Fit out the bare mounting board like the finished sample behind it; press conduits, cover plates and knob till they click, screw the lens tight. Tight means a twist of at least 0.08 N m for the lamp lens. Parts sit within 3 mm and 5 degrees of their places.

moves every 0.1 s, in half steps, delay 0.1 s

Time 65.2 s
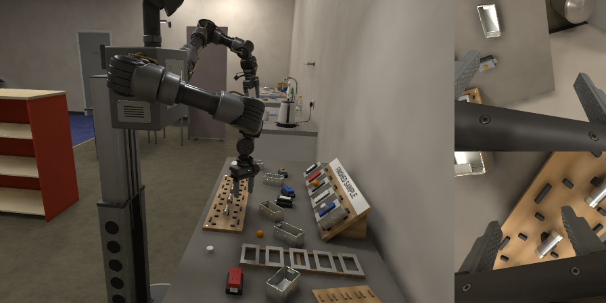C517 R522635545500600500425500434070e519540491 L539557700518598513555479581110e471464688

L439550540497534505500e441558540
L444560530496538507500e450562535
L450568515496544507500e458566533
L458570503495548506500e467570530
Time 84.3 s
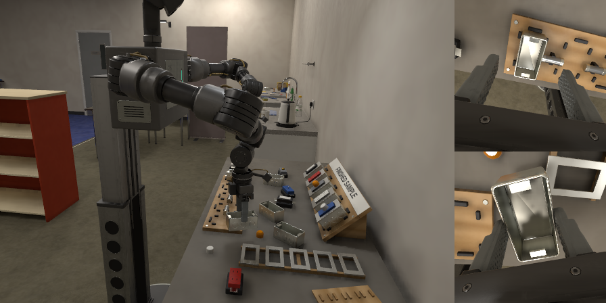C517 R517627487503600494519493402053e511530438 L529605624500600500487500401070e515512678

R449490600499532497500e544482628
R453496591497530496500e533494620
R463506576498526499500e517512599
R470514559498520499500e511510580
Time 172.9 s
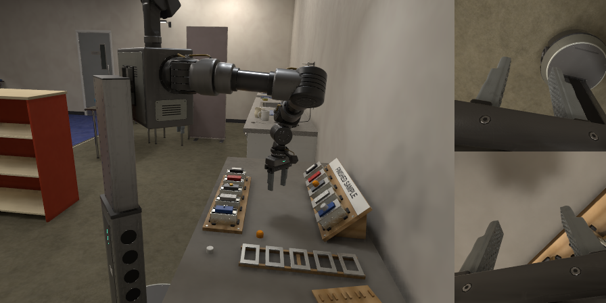C517 R556620529500600501424500435068e562517478 L434605695500600500555500416045e381510705

R561488403500530500500
R563486404500530500500
R564486402498530499500
R563486404498530499500
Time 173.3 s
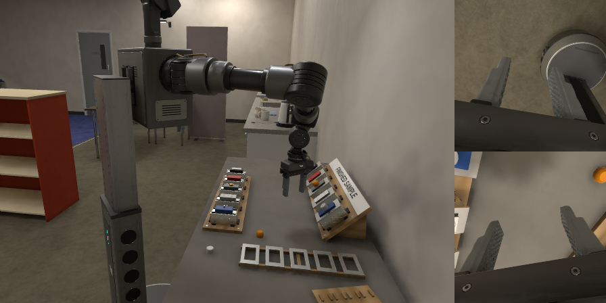C517 R568617509500600500412500452068e555514459 L434605695500600500555500416045e381510705

R561486403500530500500
R560486405500528500500
R561486403500530500500e477492466 Le498500499
R564486402498530499500
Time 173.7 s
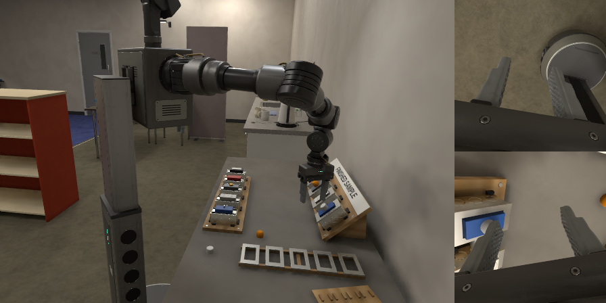C517 R580614489500600501404500471068e548513448 L434605695500600500555500416045e381510705

R565486405498530499500
R562490406498530499500
R562502406498530499500
R558520409498528499500
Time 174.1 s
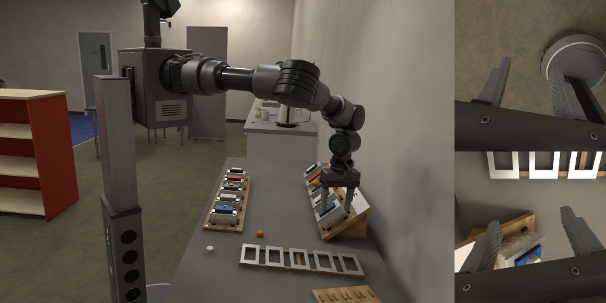C517 R593611470500600500400500492068e546513445 L434605695500600500555500416045e381510705

R544554433500524500500
R526584457500520500500
R513602484498512499500
R504606497
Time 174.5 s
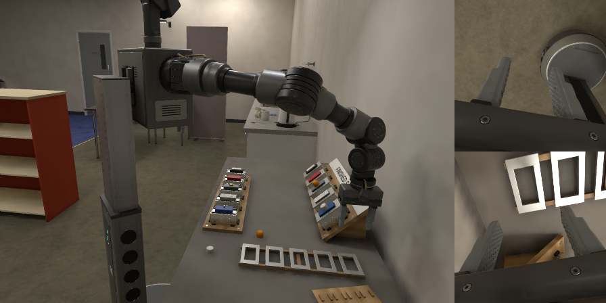C517 R602621455499600501401499510068e549519450 L434605695500600500555500416045e381510705

R498594504
R499576502
R499554502
R497536501
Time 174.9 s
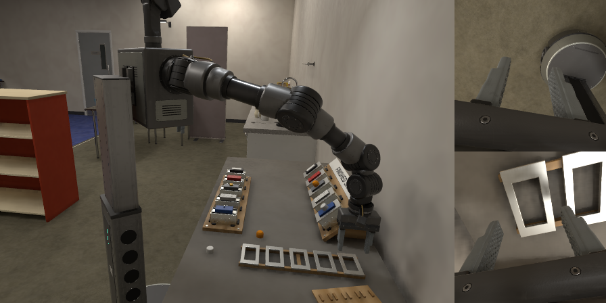C517 R603639454499600500401499512068e552532458 L434605695500600500555500416045e381510705

R497516501
R499506502
hold
hold
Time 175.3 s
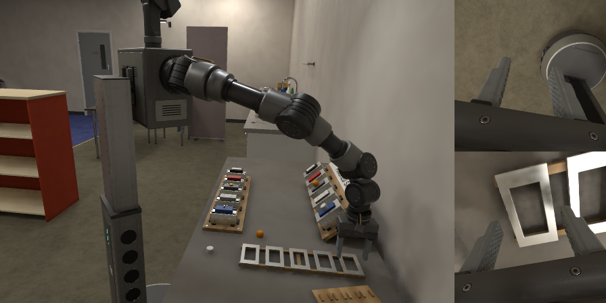C517 R602644454500600500401500512068e552535460 L434605695500600500555500416045e381510705

hold
R500512500
R498524499
R498530499
R498526499
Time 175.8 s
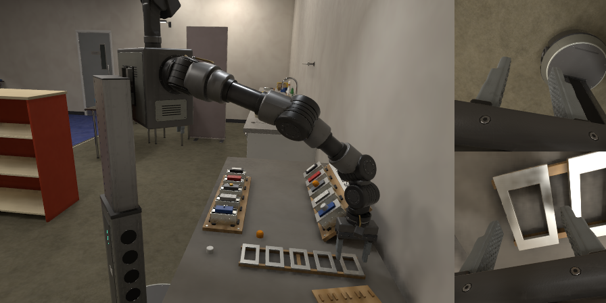C517 R602646454500600500401500512068e552538462 L434605695500600500555500416045e381510705

R499518502
R500510500
hold
hold
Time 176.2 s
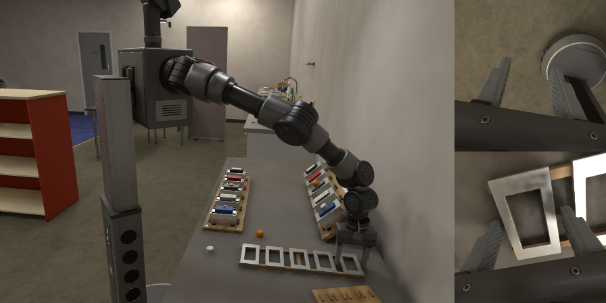C517 R602650454500600500401500512068e552541464 L434605695500600500555500416045e381510705

hold
R500500500501500498478
hold
R500500500500500500500
hold
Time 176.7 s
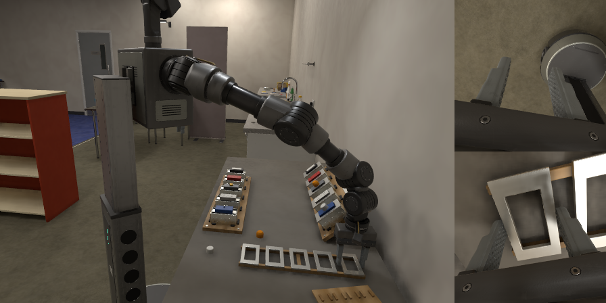C517 R602651454500600500401500512057e552541463 L434605695500600500555500416045e381510705

R500500500
hold
hold
R500474500
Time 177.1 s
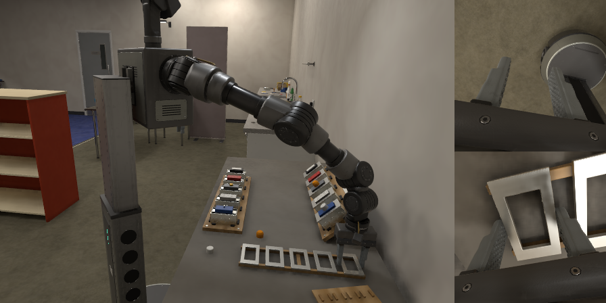C517 R602651454500600500401500512057e552541464 L434605695500600500555500416045e381510705

R500446500
R501412498
R498394499
R498382499
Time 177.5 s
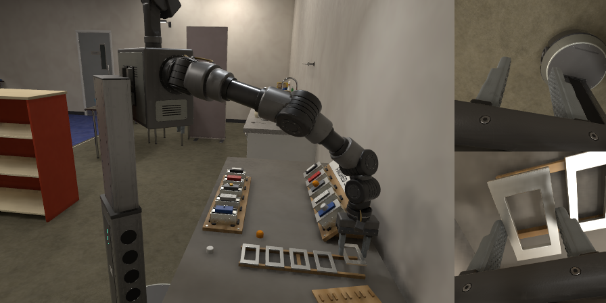C517 R602639454501600500401501512057e552533458 L434605695500600500555500416045e381510705

R497384505500496500500
R484400530499488502500e483438464
R472420560497478501500e485446472
R457450584497474501500
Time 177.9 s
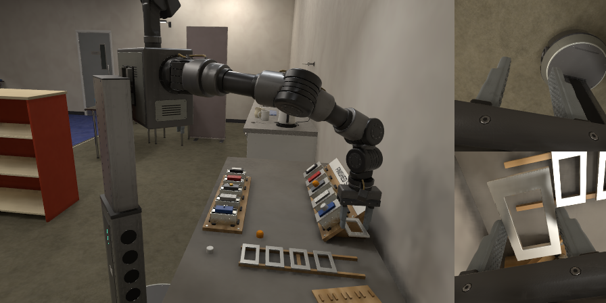C517 R600617458501600500400501507057e548518448 L434605695500600500555500416045e381510705

R451478596497474501500
R445496602497474501500
R445504607498472499500
R443508606498472499500
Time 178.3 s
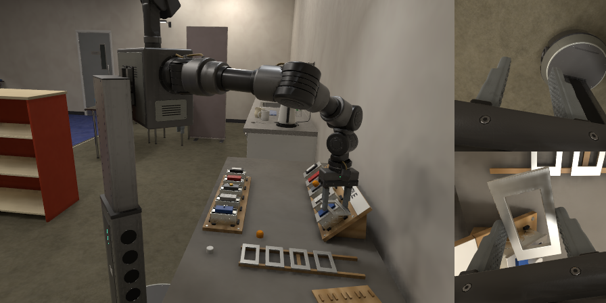C517 R591612477502600497401501488057e547514446 L434605695500600500555500416045e381510705

R444510604497474501500
R444510604497474501500e534498556
R445510607497474501500
R446510605497474501500
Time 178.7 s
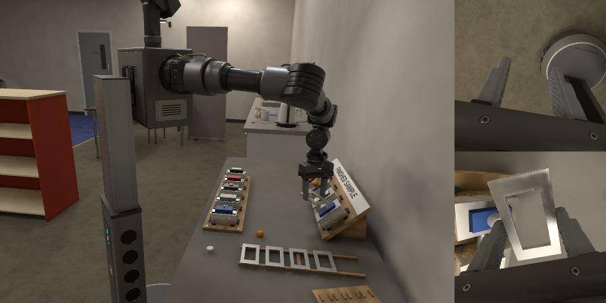C517 R580614498503600495405501469057e552514454 L434605695500600500555500416045e381510705

R446510605497472501500
R446508605497472501500e536508593
R445506602497474501500e533506602
R445506602496474500500e528508607
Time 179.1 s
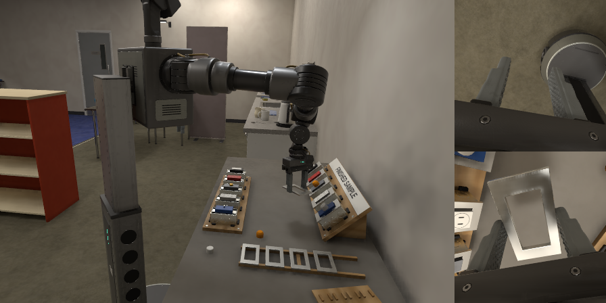C517 R569616520503600494412500452057e560516470 L434605695500600500555500416045e381510705

R445506602496474500500e523506609
R446508605497474501500e516510618
R446508605497474501500e508510619
R446506605496474503500e500510622
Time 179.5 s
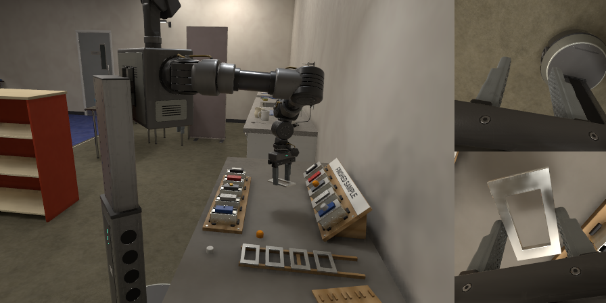C517 R559618541505600492422498437057e565517493 L434605695500600500555500416045e381510705

R447508603496474503500
R447508603497474501500
R447508603497474501500
R448508601496472500500
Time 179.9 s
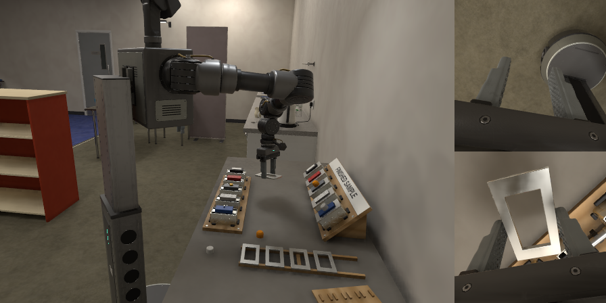C517 R548620562505599490435496424057e564520518 L434605695500600500555500416045e381510705

R446508600496472500500e459506618
R444508600497474501500e450486623
R442506603497474501500e441486623
R443506601496474503500e435498613
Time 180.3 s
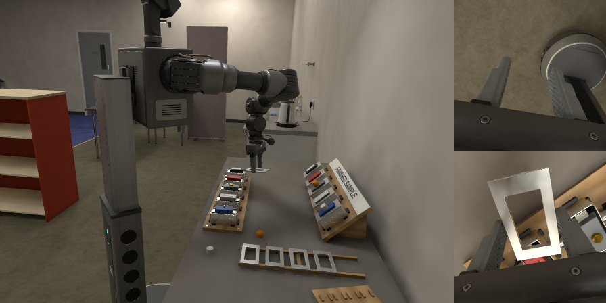C517 R537622583507599488451493413057e556521543 L434605695500600500555500416045e381510705

R444506604496474503500
R447508603496474503500
R449510600497474501500
R450510598497474501500
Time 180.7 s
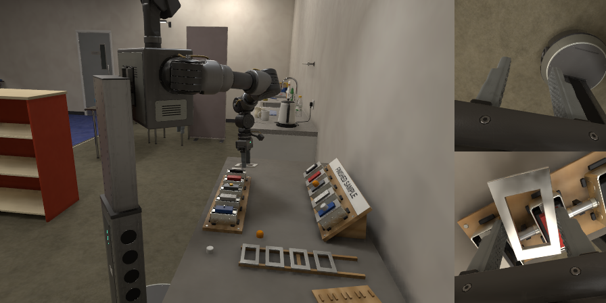C517 R527623604507599486468489406057e542522564 L434605695500600500555500416045e381510705

R450514593497476501500
R457518579497480501500
R469524560497484501500
R485528533500490500500e450544524
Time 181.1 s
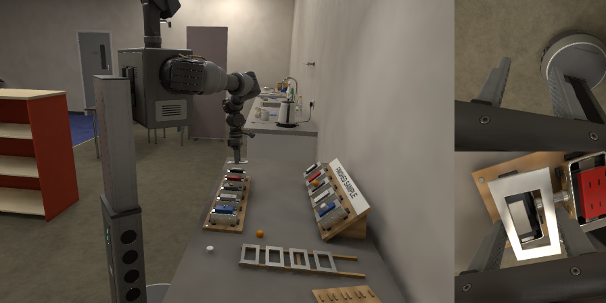C517 R517626622508598484483486402057e523525581 L434605695500600500555500416045e381510705

R495526511500496500500e476544503
R502516496
hold
hold
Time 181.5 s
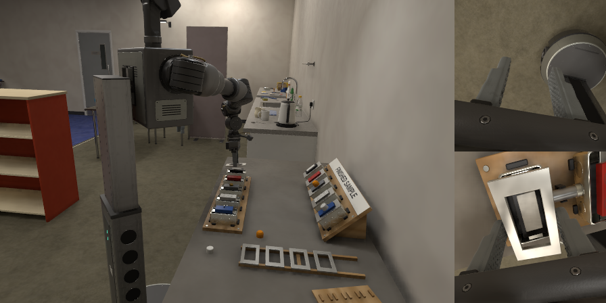C517 R516631625508598484486485402057e516533583 L434605695500600500555500416045e381510705

hold
hold
R500500500
R500508500
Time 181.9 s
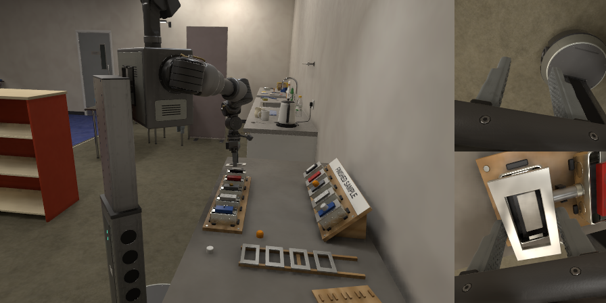C517 R516631625508598484486485402057e516533583 L434605695500600500555500416045e381510705

R501518498e493528496
R501522498e492538494
R500518496e496526495
R503508495501500498500
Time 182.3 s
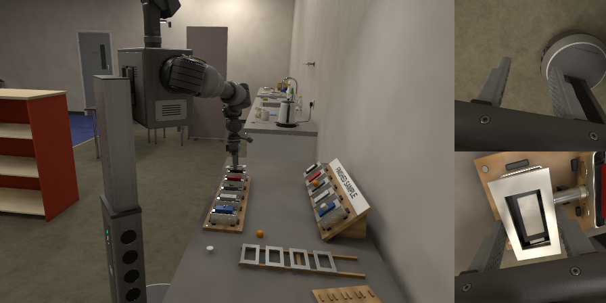C517 R516634625508598484486485402057e515537583 L434605695500600500555500416045e381510705

R507502490
R509504491505500503500
R505508494513500509500
R504512497520500513500
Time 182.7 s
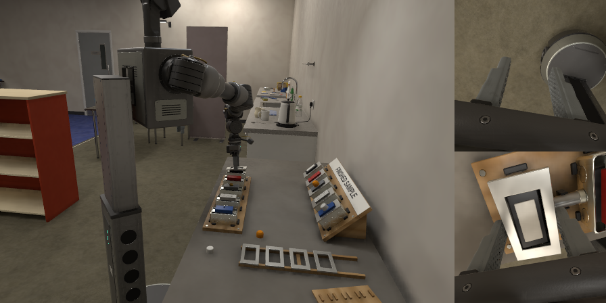C517 R517635623508599487487488402057e518538581 L434605695500600500555500416045e381510705

R500514500523500512500
R497516501518500509500
R497516501
R496512503
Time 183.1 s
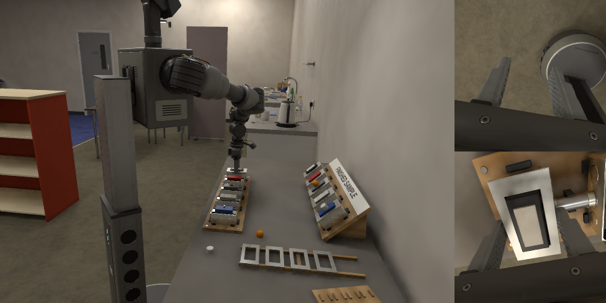C517 R517638623501600500487500401057e529540572 L434605695500600500555500416045e381510705

hold
hold
R500508500
hold
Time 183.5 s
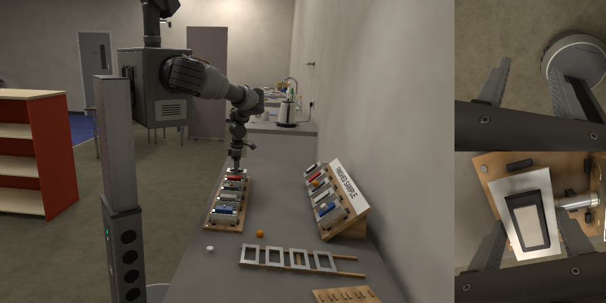C517 R517638624501600500487500401057e529541572 L434605695500600500555500416045e381510705

R500508500500500500514
R500506500500500500513
R500504500
hold
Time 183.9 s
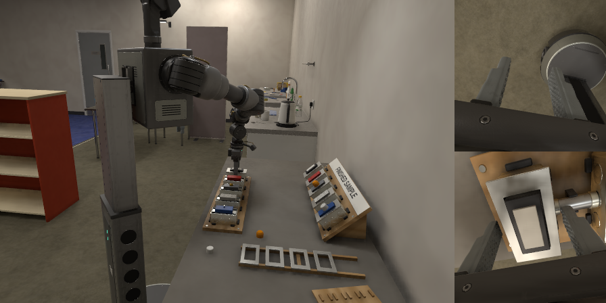C517 R517639624500600500487500401070e529541571 L434605695500600500555500416045e381510705

hold
hold
hold
hold
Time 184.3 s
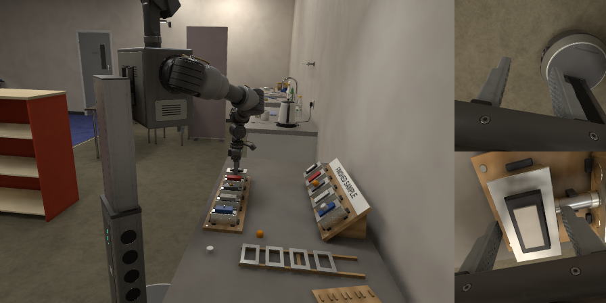C517 R517639624500600500487500401070e529541571 L434605695500600500555500416045e381510705

hold
hold
hold
R499474497500502500500
R503450490500506500503
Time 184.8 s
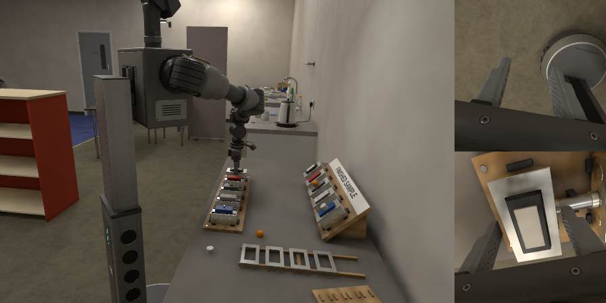C517 R517639624500600500487500401070e529541571 L434605695500600500555500416045e381510705

R517438464500516500500
R529446430500524500500e573468441
R540466406500526500495e579468426
R545486395499528502500e574476417
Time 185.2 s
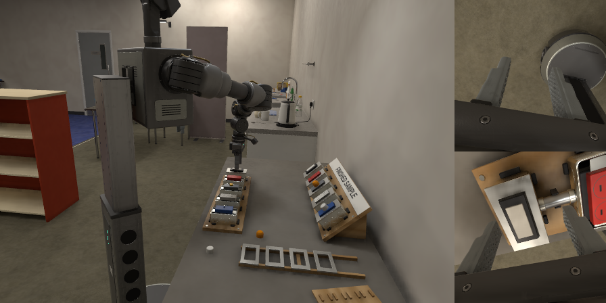C517 R520628617501600500477501403073e539535565 L434605695500600500555500416045e381510705

R545502391499528502500
R543510390499528502500
R542512393499528502500
R542510393499528502500
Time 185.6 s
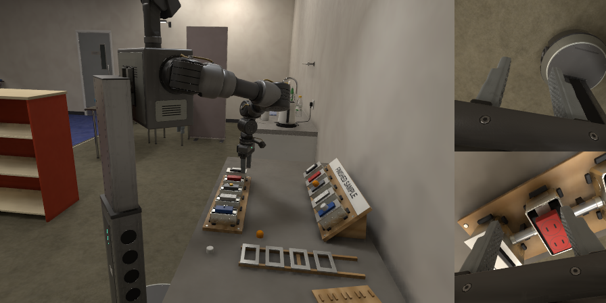C517 R528627595501600501459501409068e552533546 L434605695500600500555500416045e381510705

R542508391498528499500
R542508391498528499500e533496396
R544510392500528500500
R543510394499528502500
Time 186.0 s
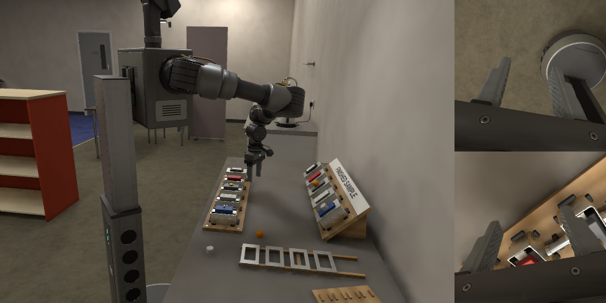C517 R537629573501600500442501419068e560534524 L434605695500600500555500416045e381510705

R543508394499526502500
R543508394500526500500
R544508392500528500500
R545508391500528500500
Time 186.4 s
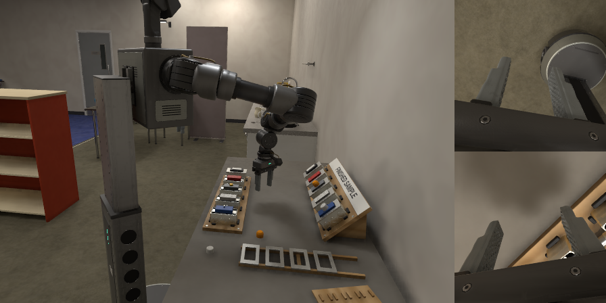C517 R545631552500600500427500431068e563534501 L434605695500600500555500416045e381510705

R543508394500528500500
R542510393500528500500
R544510392500528500500
R545510391500528500500
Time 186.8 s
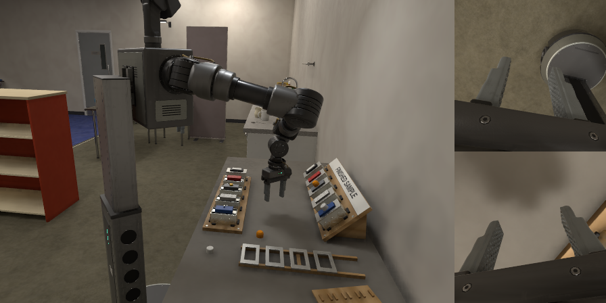C517 R554633530500600500415501447068e560533477 L434605695500600500555500416045e381510705

R543510394500528500500
R542510396500528500500
R542508396500528500500
R542508396500528500500e469480439
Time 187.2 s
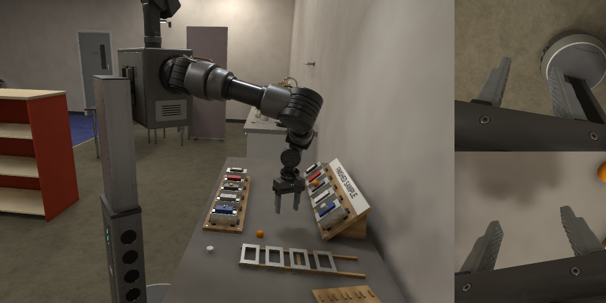C517 R562635508500600500406500465068e553530459 L434605695500600500555500416045e381510705

R544508397500528500500
R546508393498528499500
R546508393498528499500
R543510394500526500500
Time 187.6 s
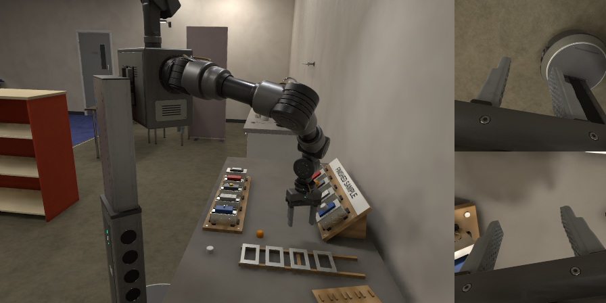C517 R571637486500600500401500484068e546527447 L434605695500600500555500416045e381510705

R542514396500526500500
R541516402501526498500
R535520419500522500500
R526522437498518499500
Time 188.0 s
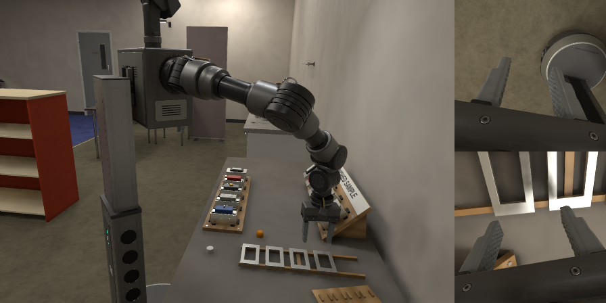C517 R579639465500600500400500503068e542527442 L434605695500600500555500416045e381510705

R516524465498510499500
R506522483498506499500
R504514497
hold
